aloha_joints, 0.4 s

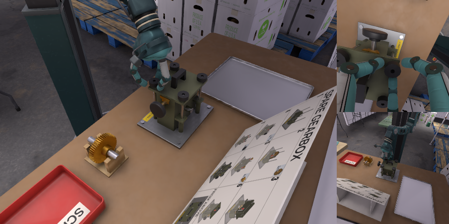R joints 76 1 101 9 -63 166, 187 -358 163, 0 0 -100, -46 89 0, 38, tips 0 -28 152, 24 14 152, -23 14 152. Torso joints 839. Base. Camera 120 -893 571, 14 69 -70, 98 -19 1
[1.323, 0.018, 1.763, 0.163, -1.100, 2.894, 0.26, 0.000, -0.028, 0.152, 0.024, 0.014, 0.152, -0.023, 0.014, 0.152, 0.839, 0.000, 0.000, 0.000]

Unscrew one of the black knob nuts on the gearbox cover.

[1.323, 0.017, 1.765, 0.164, -1.101, 2.892, 0.18, 0.000, -0.024, 0.152, 0.016, 0.010, 0.152, -0.017, 0.010, 0.152, 0.839, 0.000, 0.000, 0.000]
